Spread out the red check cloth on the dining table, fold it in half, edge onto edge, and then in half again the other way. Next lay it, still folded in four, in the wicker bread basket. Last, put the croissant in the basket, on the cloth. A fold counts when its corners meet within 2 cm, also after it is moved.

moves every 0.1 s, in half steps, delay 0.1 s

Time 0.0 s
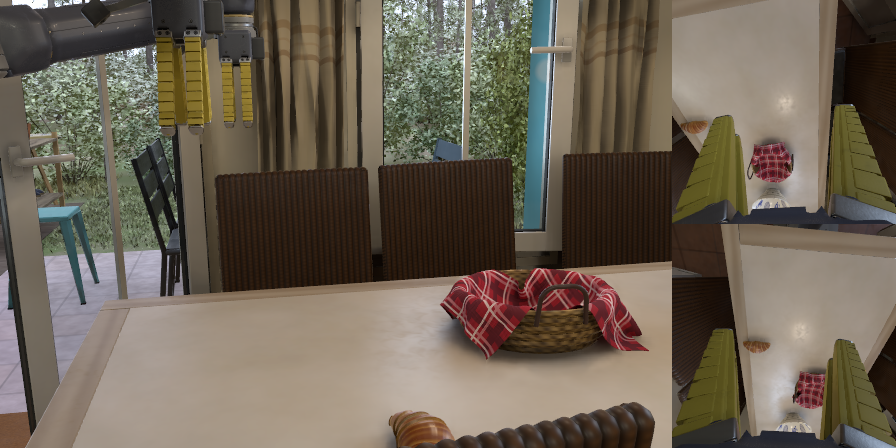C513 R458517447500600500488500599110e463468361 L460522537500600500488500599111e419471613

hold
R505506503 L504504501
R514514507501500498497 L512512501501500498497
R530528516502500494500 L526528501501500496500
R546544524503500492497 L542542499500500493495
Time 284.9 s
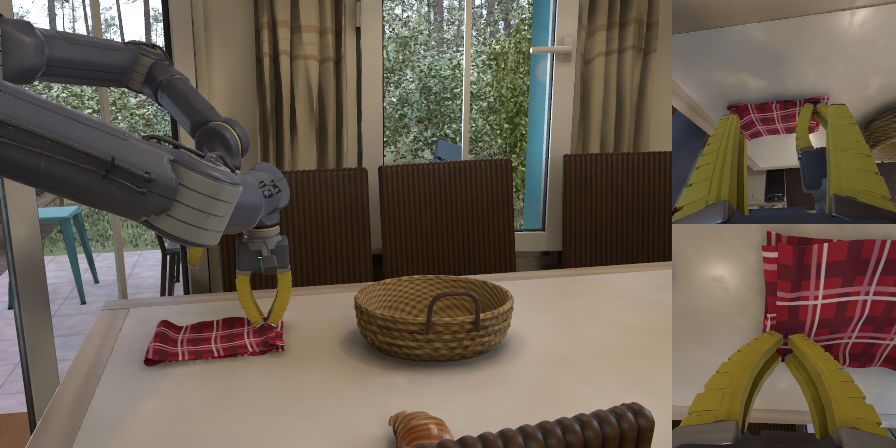C513 R468610534500600500401500488005e457538448 L449589550505593464599501515100e394497629

R502508508e499490512
R502512504e501494506
R500514500
R501510498
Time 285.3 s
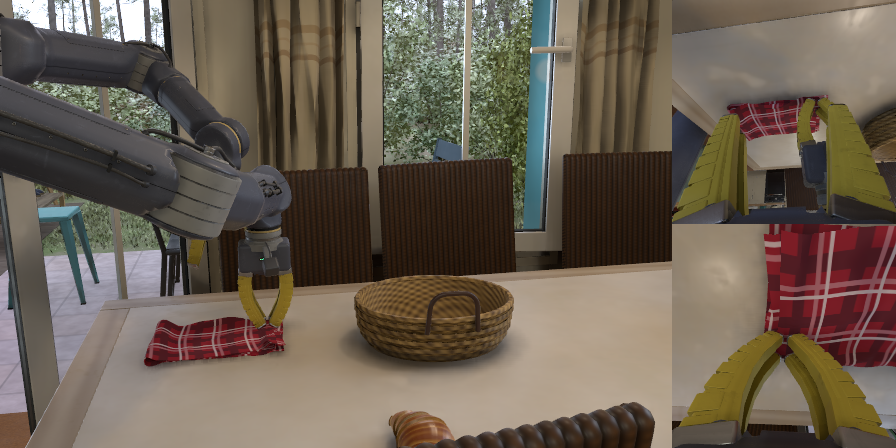C513 R468612535500600500401500488004e456536451 L449589550505593464599501515100e394497629

hold
R500500500500500500496
R500488500500500500497
R501474496
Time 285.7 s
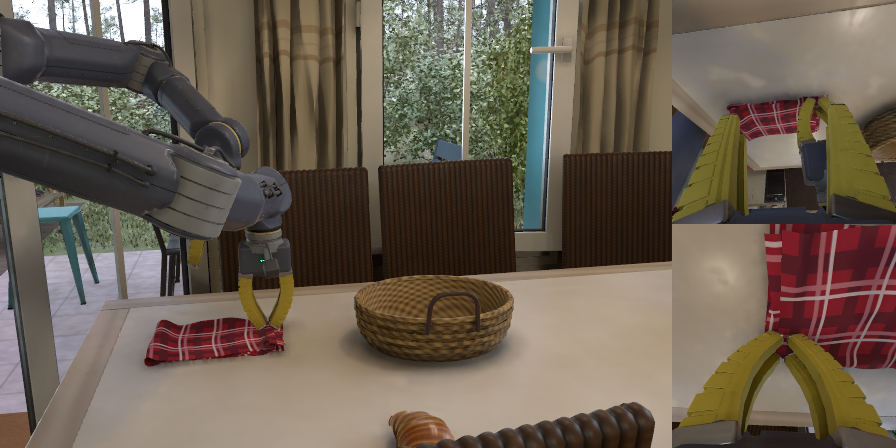C513 R468612535500600500401500488004e456536451 L449589550505593464599501515100e394497630

R503460485500500500509
R506456470
R510466453
R513480441
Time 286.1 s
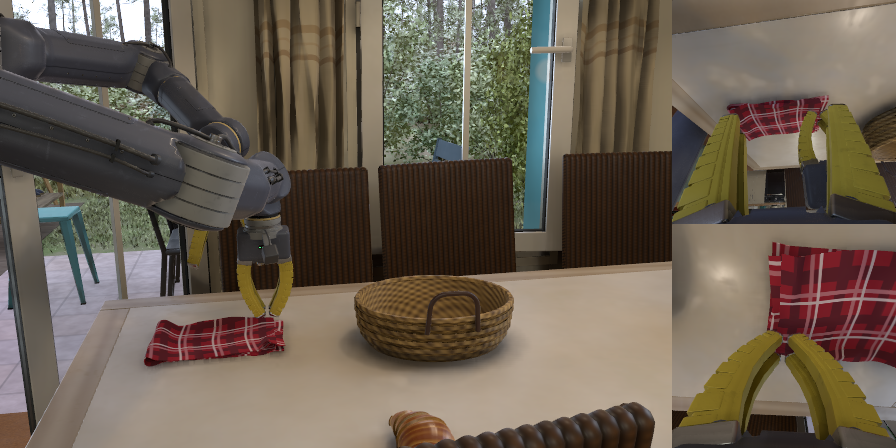C513 R469605531501600500401501488006e460533447 L449589550505593463599501515100e394497630

R509492458
R502498482
hold
hold
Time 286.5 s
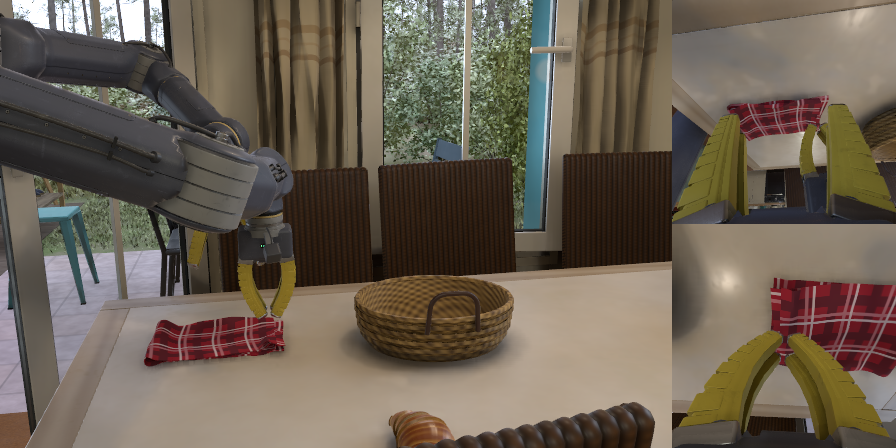C513 R470603524500600500401500488005e463531439 L449589550505593463599501515100e394497630

R493502507
R485506519500500500506
R474510531
R467514538500500500510
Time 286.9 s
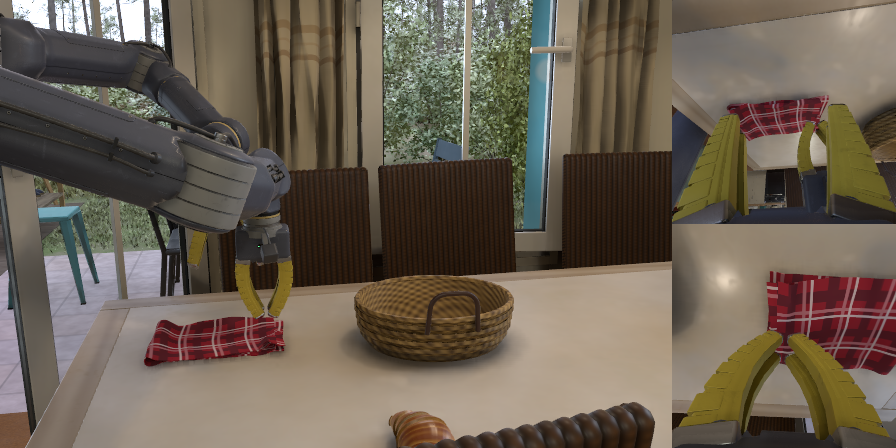C513 R467604527500600500401500488005e462532442 L449589550505593464599501515100e394497629

R467518535
R473522530
R483526518
R491526510
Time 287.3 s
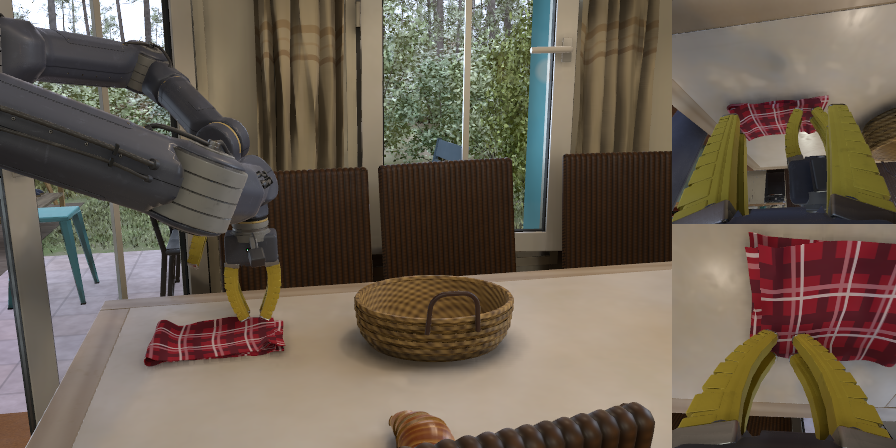C513 R462608534500600500401500488017e458535448 L449589550505593464599501515100e394497629

R498522503
R501514503
R503508502
R506504502
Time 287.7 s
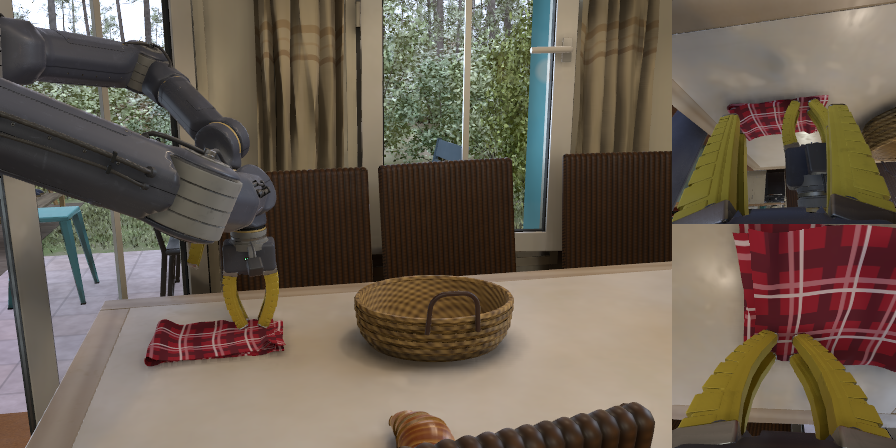C513 R462612534500600500401500488017e457537449 L449589550505593464599501515100e394497629

R507502500
R507502500
R507502500
R507502500
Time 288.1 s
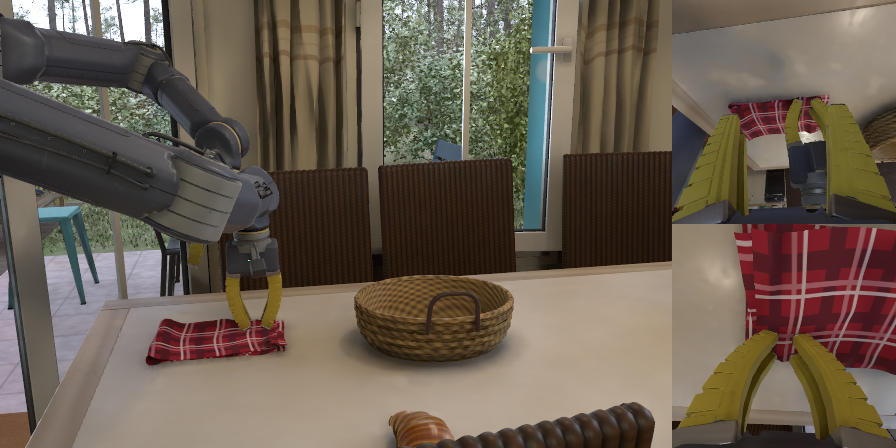C513 R463612534500600500401500488017e457537449 L449589550505593464599501515100e394497630

R507502500
R507502500
R506496502
R506490499
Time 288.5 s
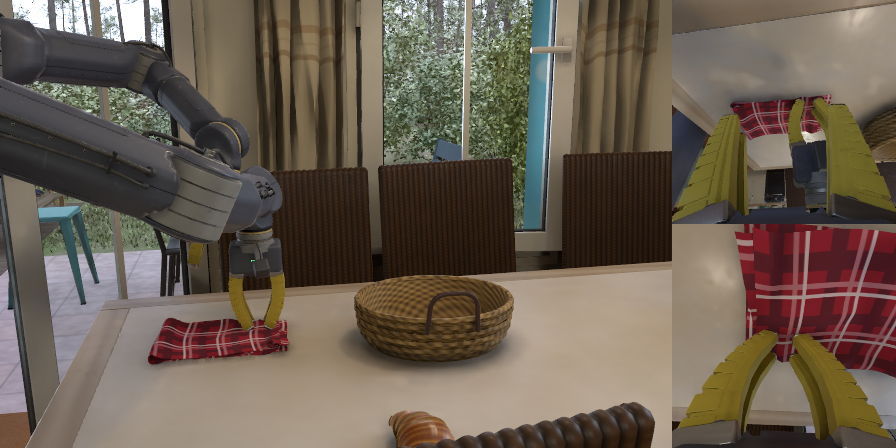C513 R464612534500600500401500488017e457537450 L449589550505593464599501515100e394497630

R503476495
R502464487
R503460471
R504468452
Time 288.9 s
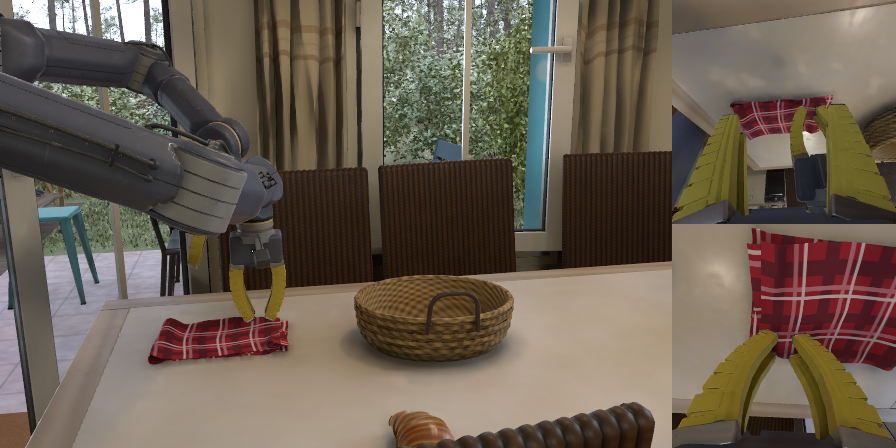C513 R465606533500600500401500488017e459534448 L449589550505593463599501515100e394497629

R508480435
R508492428
R508504428
R505512436
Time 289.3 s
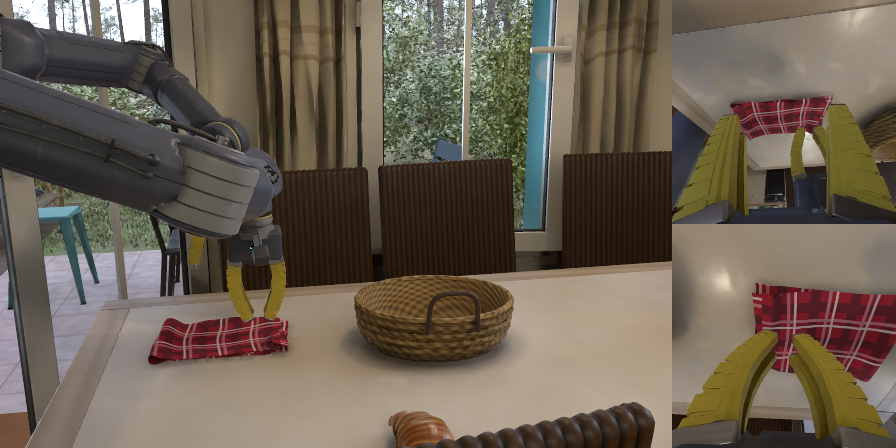C513 R466603519501600501401501488017e464532435 L449589550505593463599501515100e394497630

R505522453
R505528472
R505530486
R504526493
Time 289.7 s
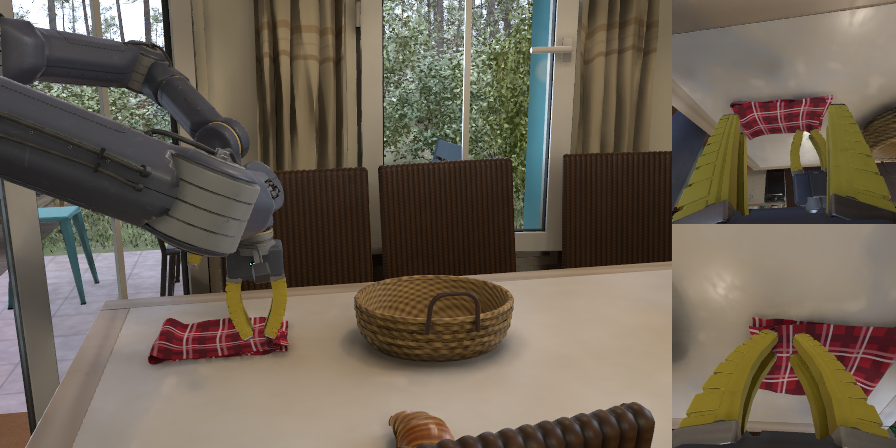C513 R467608511500600500401500488017e465535425 L449589550505593463599501515100e394497630

R507524497
R506522499
R503516499
R503508499
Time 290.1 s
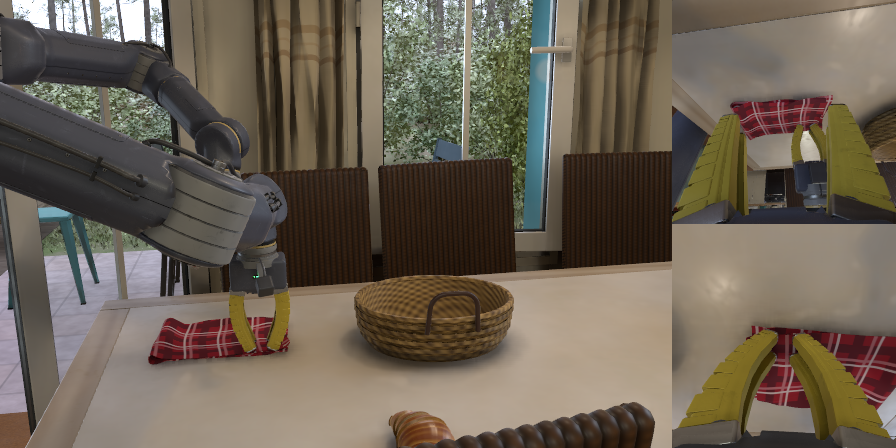C513 R468612510500600500401500488017e464538425 L449589550505593464599501515100e394497629

R503502499
R501494498
R501478498
R501460498500500500516
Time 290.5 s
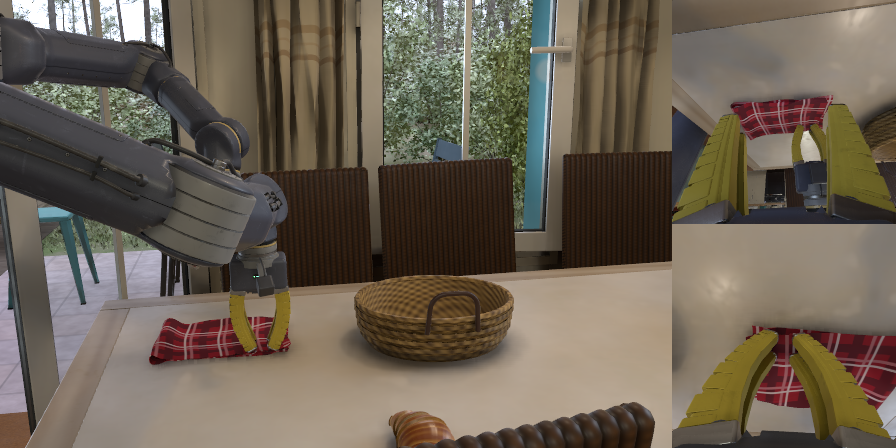C513 R468611510500600500401500488017e464537425 L449589550505593464599501515100e394497629

R502446489
R505442479500500500537
R506442473
R506450473499500502540
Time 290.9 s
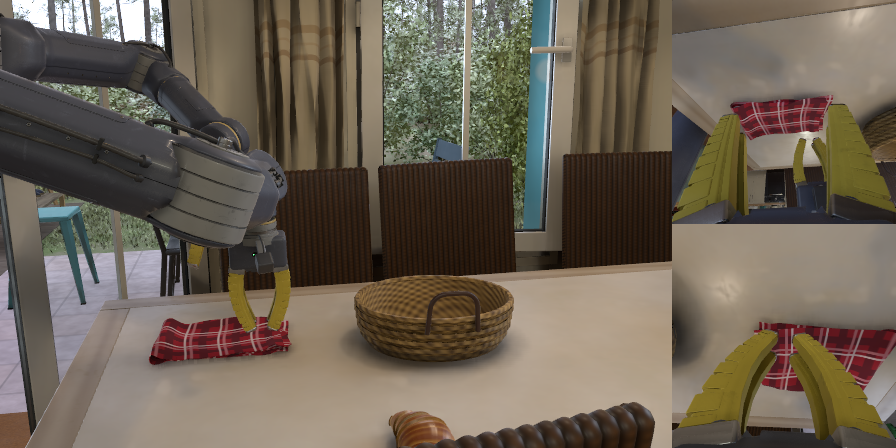C513 R469601507501600500401501488020e467531422 L449589550505593463599501515100e394497630

R506464477499500502540
R504478483500500500540
R502484487500500500539
R502488487499500502535
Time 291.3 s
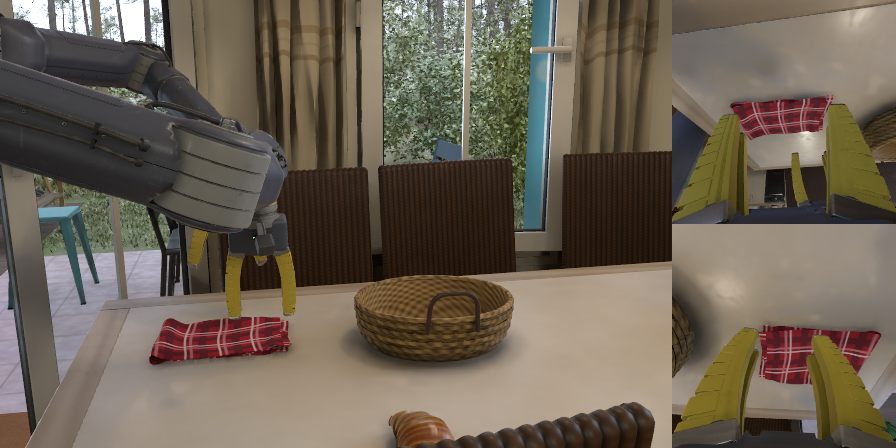C513 R470593502500600500401500488079e470526416 L449589550505593463599501515100e394497630

R501490488
R500494493
R501496496
hold
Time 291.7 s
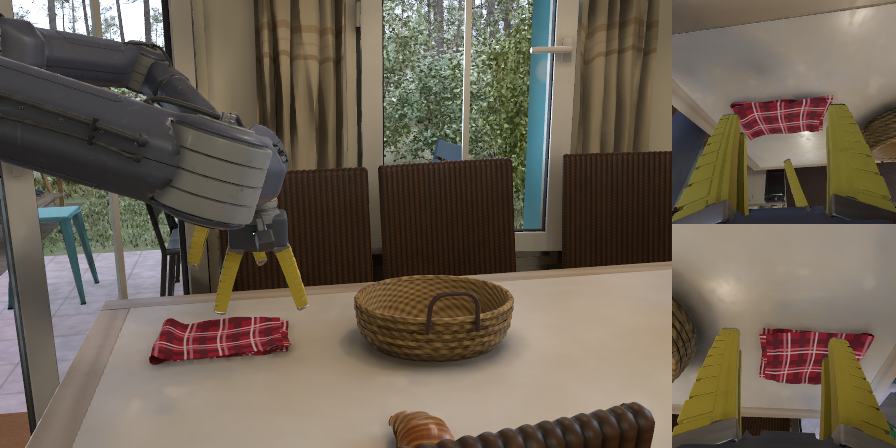C513 R470592501500600500401500488101e470525415 L449589550505593464599501515100e394497630

hold
hold
R507496490501500498500 L496500495502500501500
R517490475501502498497 L492500487504500501494
R534482453502502497500 L485502473509500501500
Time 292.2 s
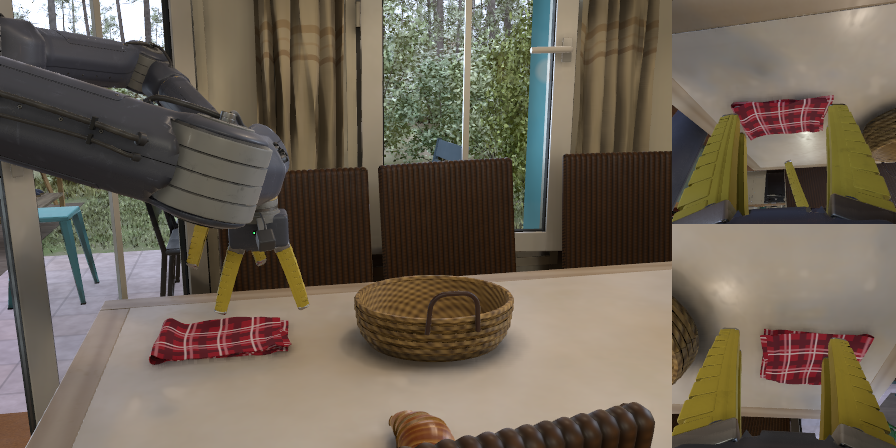C513 R471591499500600500401500488101e470525414 L448589550504593464599501515100e394497629

R546476435502502497500 L479504464512502501489
R554472420501502496500 L474504456513502502500
R554472416501502496496 L472502455513502502485
R558470418502502497500 L472502455513500502500
